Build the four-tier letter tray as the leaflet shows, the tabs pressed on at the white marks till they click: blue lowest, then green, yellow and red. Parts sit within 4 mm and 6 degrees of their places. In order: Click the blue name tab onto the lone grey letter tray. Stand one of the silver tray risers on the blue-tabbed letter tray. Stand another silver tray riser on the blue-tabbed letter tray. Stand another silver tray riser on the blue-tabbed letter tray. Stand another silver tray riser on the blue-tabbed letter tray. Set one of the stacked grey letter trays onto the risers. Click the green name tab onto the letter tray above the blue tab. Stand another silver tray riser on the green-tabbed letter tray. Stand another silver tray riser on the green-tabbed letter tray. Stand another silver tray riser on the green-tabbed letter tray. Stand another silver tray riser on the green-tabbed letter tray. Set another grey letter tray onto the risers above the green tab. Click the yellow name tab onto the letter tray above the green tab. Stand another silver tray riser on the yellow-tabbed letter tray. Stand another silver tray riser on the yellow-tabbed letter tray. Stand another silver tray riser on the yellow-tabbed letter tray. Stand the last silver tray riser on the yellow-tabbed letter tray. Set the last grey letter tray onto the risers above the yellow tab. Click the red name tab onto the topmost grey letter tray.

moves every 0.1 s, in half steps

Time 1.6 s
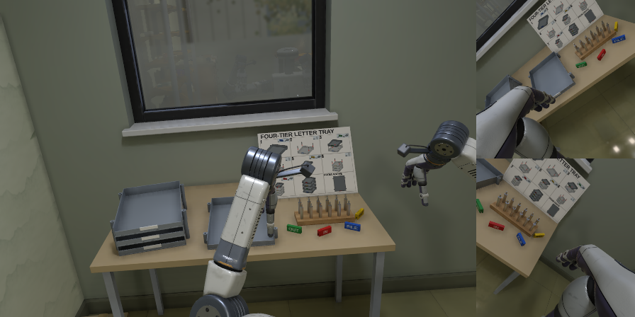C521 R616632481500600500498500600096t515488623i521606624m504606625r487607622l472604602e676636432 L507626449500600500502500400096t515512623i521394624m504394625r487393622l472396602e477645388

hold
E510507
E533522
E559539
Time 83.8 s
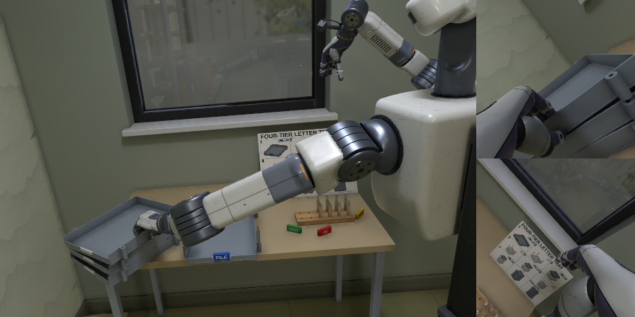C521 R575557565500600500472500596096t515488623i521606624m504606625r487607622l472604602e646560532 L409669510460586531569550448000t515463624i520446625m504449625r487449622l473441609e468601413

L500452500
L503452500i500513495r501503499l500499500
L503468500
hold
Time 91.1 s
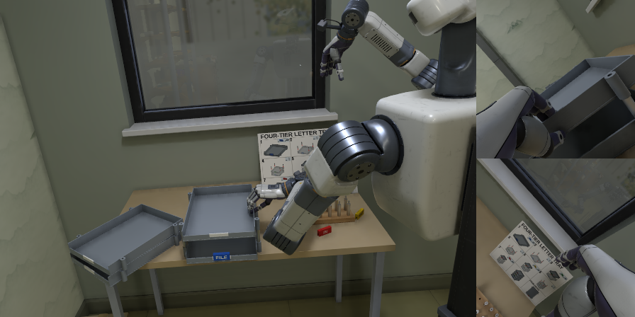C521 R576557565500600500472500596096t515488623i521606624m504606625r487607622l472604602e646560532 L499668540445583507583556491001t515463624i520444624m504448625r487449622l473441609e519641456

Lt500503500i500497500m500497500r500497500l500497500
Lt500505500i500496500m500495500r500496500l500495500
L500500500t500507500i500493500m500489500r500491500l500494500
Lt500507500i501493500m500491500r500492500l500497500
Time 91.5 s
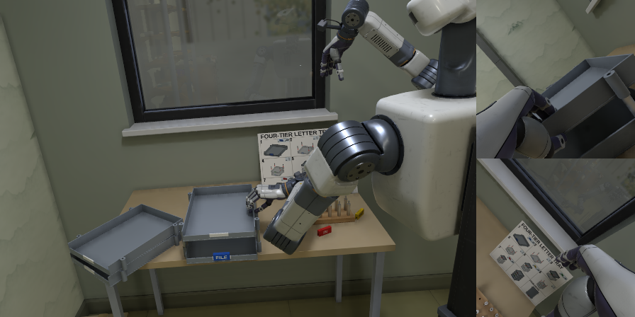C521 R576557565500600500472500596096t515488623i521606624m504606625r487607622l472604602e646560532 L499668540444583506582556491015t515469624i520438625m504440625r487442622l473435609e519641456

Lt500503501i501497501r500492500
L500498500t500500501r500496500
L503478500500502500500l500500501
L506454500499508498500e499504490
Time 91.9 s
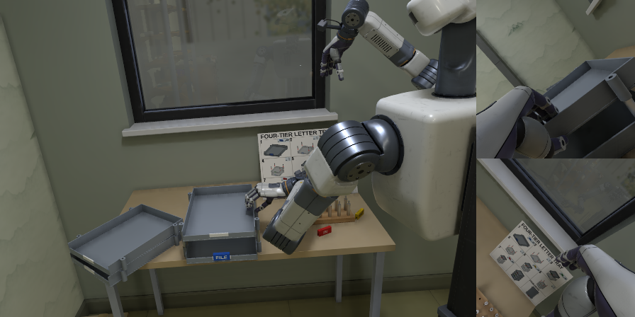C521 R576557565500600500472500596096t515488623i521606624m504606625r487607622l472604602e646560532 L500665541444582507582557490019t515470625i521436626m504437625r487436622l472434609e519641456

L514430498495524494500e502516472
L525420495490540488500e488516461
L530420493488550486500e466504463
L533430496487554488500e454492470
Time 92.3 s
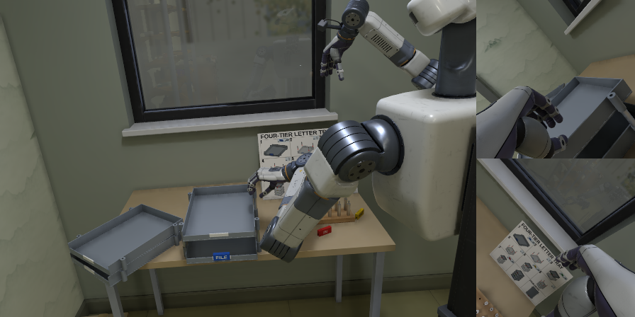C521 R576557565500600500472500596096t515488623i521606624m504606625r487607622l472604602e646560532 L505650540454587516579548463019t515470625i521436626m504436625r487436622l472434610e516643450

L526452497489544491500
L517470499493528495500
L508486501496512498500
L504494502
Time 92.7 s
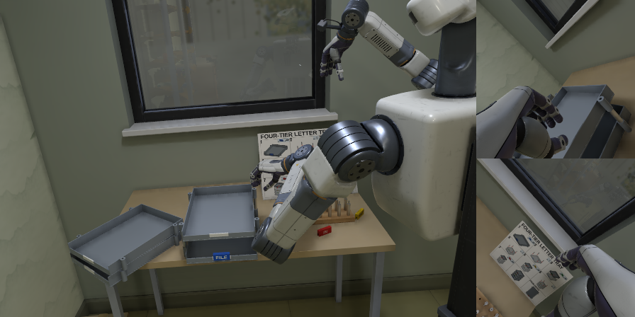C521 R576557565500600500472500596096t515488623i521606624m504606625r487607622l472604602e646560532 L508645540460590519573544447019t515470625i521436626m504436625r487436622l472434610e511641447

hold
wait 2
Lt500503500i500496501m500499500
Lt500514502i501483503m500490502r501506497l501503499
Lt500529501i502473502m501475503r502520479l505517490
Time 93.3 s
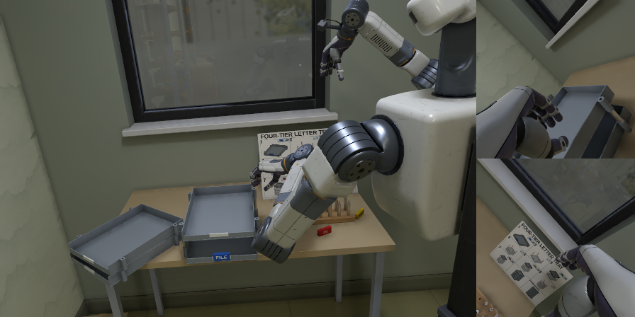C521 R576557565500600500472500596096t515488623i521606624m504606625r487607622l472604602e646560532 L508645540460590519573544448022t515472625i521434626m504436625r487436622l472435610e511641448

Lt500535499i502465498m502466501r503525457l507525473
Lt500528497i502475496r501515454l505521458
Lm501481497r500504472l501508463
Lr500498487l500500479
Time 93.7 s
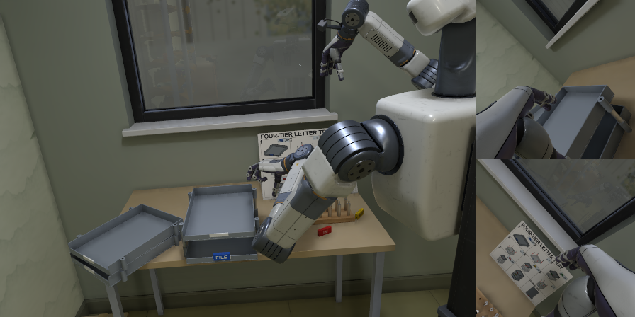C521 R576557565500600500472500596096t515488623i521606624m504606625r487607622l472604602e646560532 L509645540460590519573544448096t515510624i524395625m506399627r490461571l479462567e511641448

Ll500499493
hold
Ll500500499
Lr500500499
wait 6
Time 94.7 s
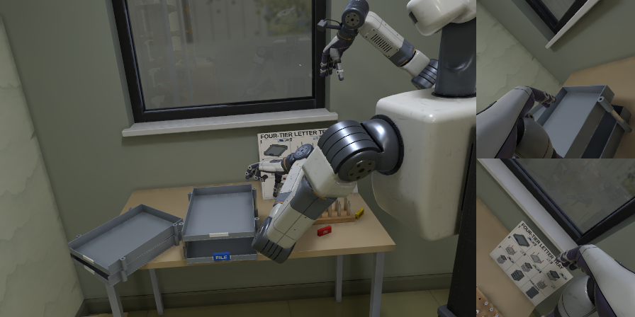C521 R576557565500600500472500596096t515488623i521606624m504606625r487607622l472604602e646560532 L509645540460590519573544448096t515512623i524395624m506394625r490460566l478461560e511641448

L504500499497510497500t500494501i500503501m500504500
L512504498493522495500t500483501i500512501m500512500
L524514498488538495500t500484501m500512500
L534528497485552494500t500487500i500510499m500512500
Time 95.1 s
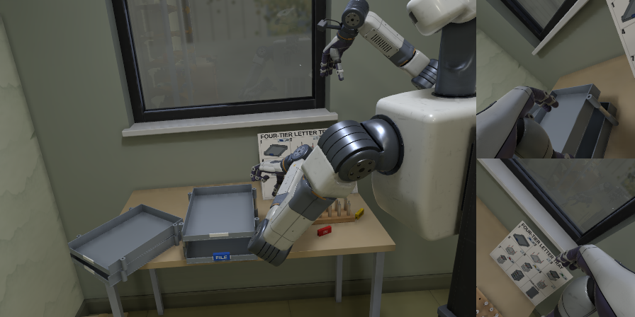C521 R576557565500600500472500596096t515488623i521606624m504606625r487607622l472604602e646560532 L512647540466592520563538432075t515496624i524407626m506405625r490460566l478461560e508641445

L537540498481558495500t500486500i500510499m500512500
L537548498479560497500t500485500i500512500m500512500e452482465
L540552498479562497500t500485500i500513500m500512500
L540554498479562500500t500489500i500513500m500512500
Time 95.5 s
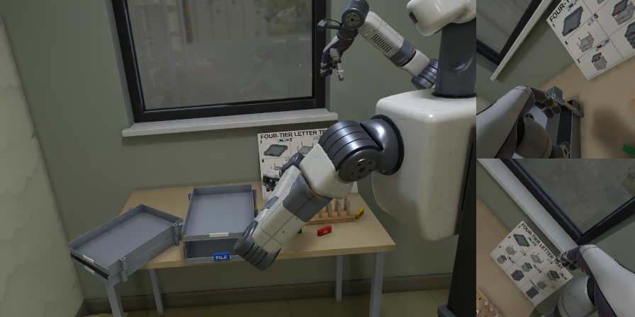C521 R576557565500600500472500596096t515488623i521606624m504606625r487607622l472604602e646560532 L520656539476595519530526408043t515479624i524421625m506421625r490460566l478461560e500638438

L540554498480562501500t500491500i500512500m500512500
L540556498480562504500t500499500i500511500m500512500
L541558499481562508500t500498500i500504500m500505500
L541560499482560510500t500501500m500500499
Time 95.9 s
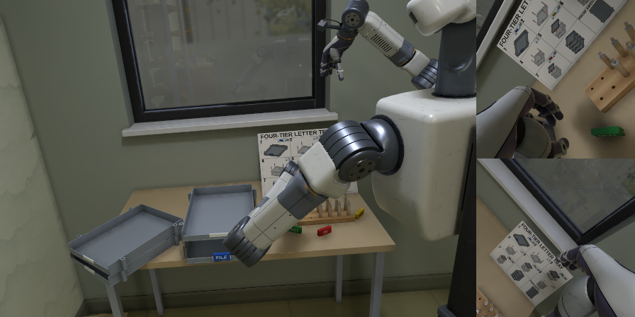C521 R576557565500600500472500596096t515488623i521606624m504606625r487607622l472604602e646560532 L529668539479597515487512402027t515474624i524432625m506432625r490460566l478461560e493634437

L541566499483560511500t501493499i500502500m500502499r500499499l501500499
L540570498485558510500t500498500m500502500r500499500l501500500
L530566498489544509500t501494499i499503500m500503500r500500499l500500499
L519556497494528505500t500502500i499500500m500499500r500500501l500500501
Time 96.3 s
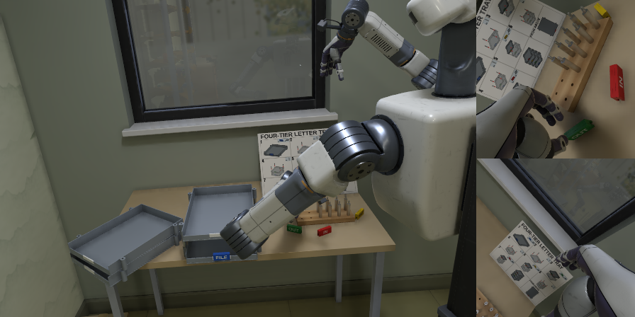C521 R576557565500600500472500596096t515488623i521606624m504606625r487607622l472604602e646560532 L535679539477596513456502410021t515471624i524434625m506434625r490460566l479461559e492631441

L510534499497514503500i500499500m500500501
Li501500500
Lm500501500
Lr500500499
hold
L500508497
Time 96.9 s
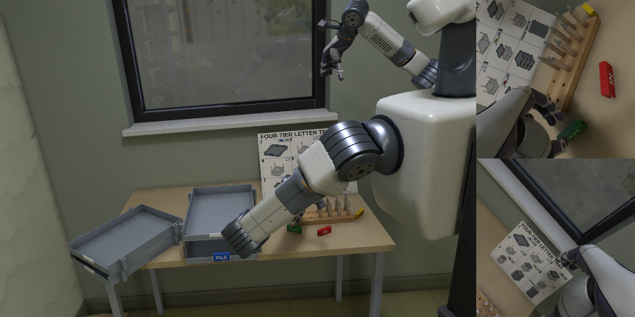C521 R576557565500600500472500596096t515488623i521606624m504606625r487607622l472604602e646560532 L536684539477596514450500413023t515473624i524435625m506434625r490460566l479461560e492631441

L500522497501500502500
L502530496t500497500i500505500m500504500
L500528497
L500522497t500497500i500505500m500504500
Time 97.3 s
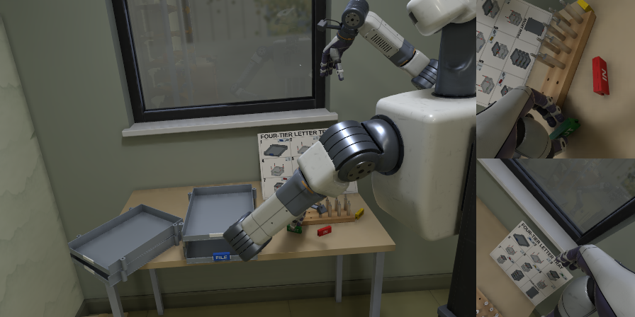C521 R576557565500600500472500596096t515488623i521606624m504606625r487607622l472604602e646560532 L536688538476596514450500413019t515471624i524437625m506436625r490460566l479461560e494633440

Lt500497500i500505500m500504500
L500504500500502500500i500505500m500504500
Lt500497500i500505500m500505500
Lt500497500i500506500m500505500
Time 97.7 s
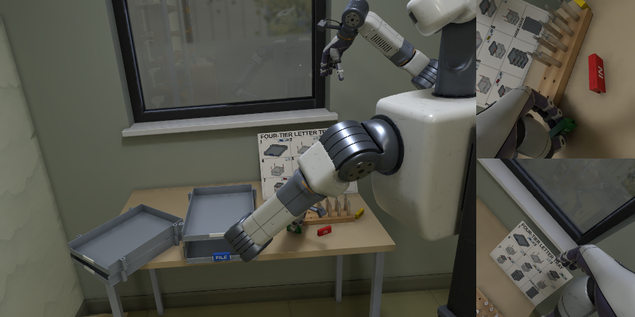C521 R576557565500600500472500596096t515488623i521606624m504606625r487607622l472604602e646560532 L536690538476596514450500414010t515468624i524443626m506442625r490460566l479461560e494633440

Lt500501500i499500500m500505500
L500500500t500497499i499502499m500501499l500500499
Lt501490497i498504498m500502498r500500498l500500498
Lt501484495i499507497m500504497r500500497l501500497
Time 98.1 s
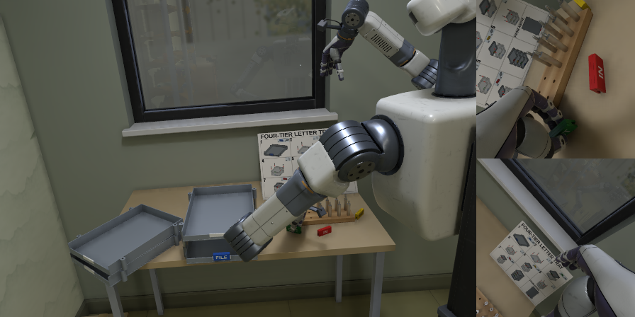C521 R576557565500600500472500596096t515488623i521606624m504606625r487607622l472604602e646560532 L536690538476596514450500414009t515468624i524445626m506444625r490460565l478461559e494633440

L500494500i498508497r500500497
L500472500m499506497r500500497l501499497
L500446500r500500497
L496418498500498500500r500500497l500500498e474472509
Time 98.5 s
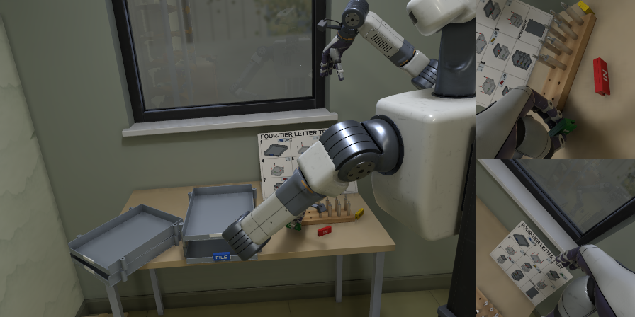C521 R576557565500600500472500596096t515488623i521606624m504606625r487607622l472604602e646560532 L536687538476596514450500414007t515467624i523445625m506444625r490460562l479460556e492631440

L492398496t502486496i499508497r500500497l500500498
L485388494500496500500
L481388490500496500500r500499497l500499498
L469394482499492498500
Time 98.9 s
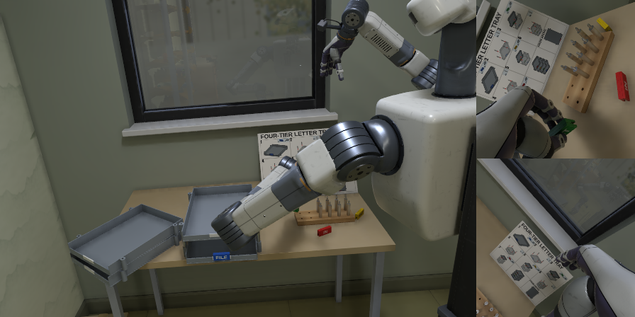C521 R576557565500600500472500596096t515488623i521606624m504606625r487607622l472604602e646560532 L534663537476596514452501412007t515467624i524445625m506444625r490460558l479460553e486624442

L457402476497490500500
L442414468498486501500r500499499l500499498
L427432460500484500500
L412458451500480500500
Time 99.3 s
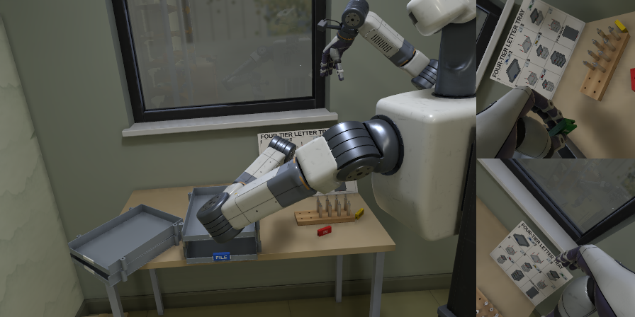C521 R576557565500600500472500596096t515488623i521606624m504606625r487607622l472604602e646560532 L523646530475596512460501409007t515467624i524445625m506444625r490459557l478458551e478615437

L405484446500478500500r499498499
L405506446500478500500
L404522448499480498500
L405532449499478498500
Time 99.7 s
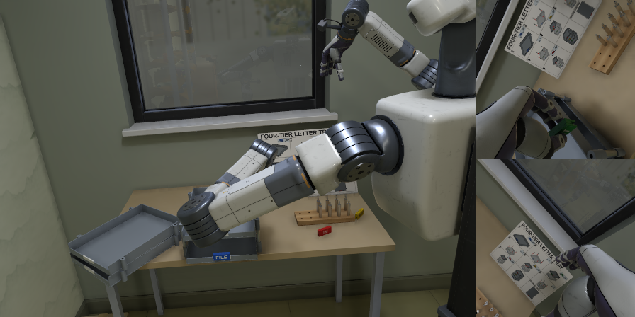C521 R576557565500600500472500596096t515488623i521606624m504606625r487607622l472604602e646560532 L506645520474596509472501404007t515467624i524445625m506444625r490457556l478458551e470606420

L405536449500478500500
L407536448501478502500
L407536448500480500500
L408536449500480500500
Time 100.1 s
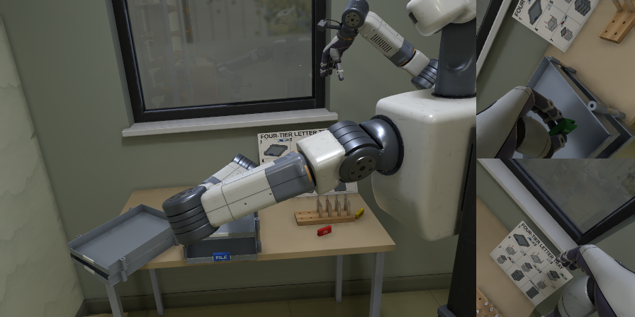C521 R576557565500600500472500596096t515488623i521606624m504606625r487607622l472604602e646560532 L487652510473596505487501401007t515467624i524445625m506444625r490457556l478458551e466593406

L413536453500480500500
L434534462500484500500
L458530475500490500500
L480520488
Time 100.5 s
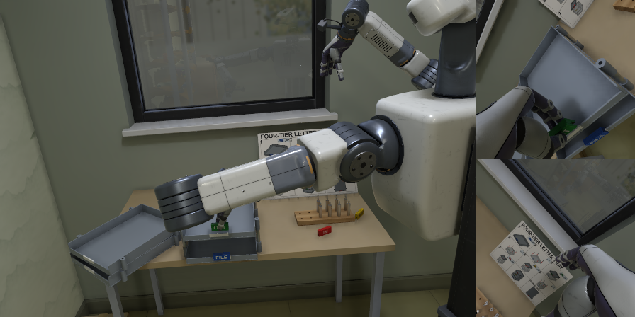C521 R576557565500600500472500596096t515488623i521606624m504606625r487607622l472604602e646560532 L471660500473596501500501400007t515467624i524445625m506444625r490457556l478458551e466584400

hold
hold
hold
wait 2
L501500502504496502500
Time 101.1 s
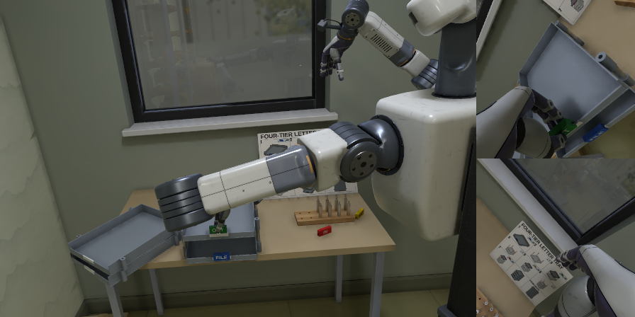C521 R576557565500600500472500596096t515488623i521606624m504606625r487607622l472604602e646560532 L470661500473596501500501400007t515467624i524445625m506444625r490457556l478458551e466584400

L503502503508492501500
L503506503
L501510502
L500512500500498500500
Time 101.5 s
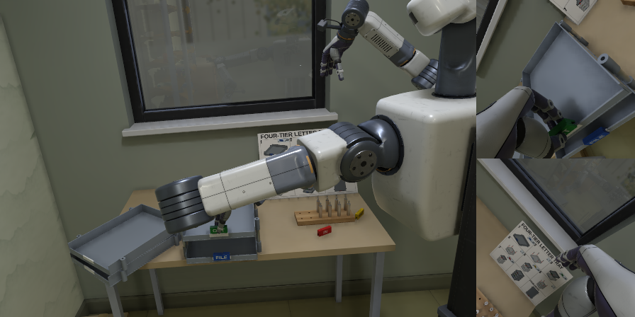C521 R576557565500600500472500596096t515488623i521606624m504606625r487607622l472604602e646560532 L470662501472596504504505400007t515467624i524445625m506444625r490457556l478458551e466585400

L500514500
L500512500
L500512500
L500512500
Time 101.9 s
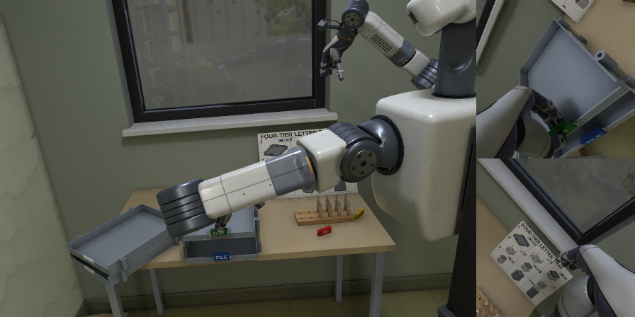C521 R576557565500600500472500596096t515488623i521606624m504606625r487607622l472604602e646560532 L470664500472596503505505400007t515467624i524445625m506444625r490457556l478458551e466587400

L500512500
L500508500
hold
L500500500
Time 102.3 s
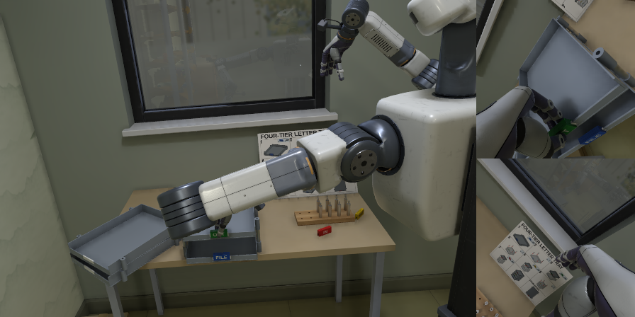C521 R576557565500600500472500596096t515488623i521606624m504606625r487607622l472604602e646560532 L470665501472596504504505400007t515467624i524445625m505444625r490457556l478458551e466588400

hold
hold
hold
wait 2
L501498502
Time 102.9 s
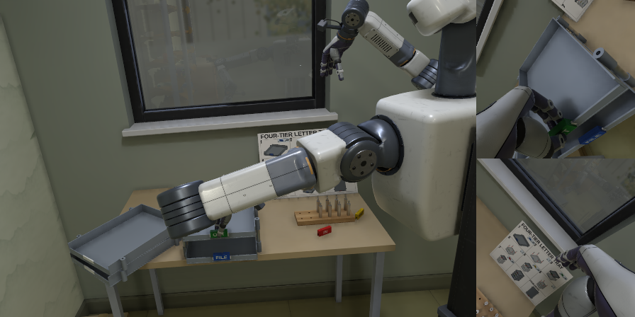C521 R576557565500600500472500596096t515488623i521606624m504606625r487607622l472604602e646560532 L470665501472596503504505400007t515467624i524445625m505444625r490457556l478458551e466588400

L501496502
hold
hold
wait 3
L500498500500502500500t501493498i499504499m500503499
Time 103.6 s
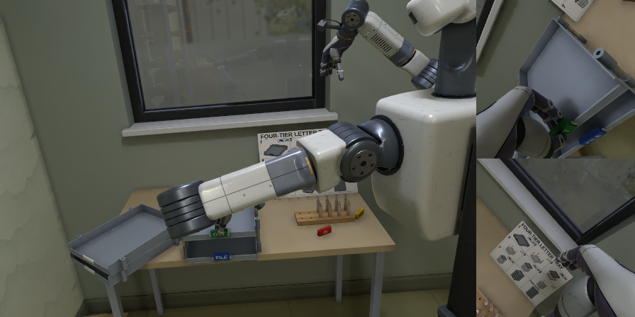C521 R576557565500600500472500596096t515488623i521606624m504606625r487607622l472604602e646560532 L470665501472596503504505400007t515467624i524445625m505444625r490457556l478458551e466588400

Lt500499500i500501500m500501500
Lt500502500i500498500m500498500
Lt500504500i500496500m500496500
Lt500506500i500491500m500491500r500501502l500501501
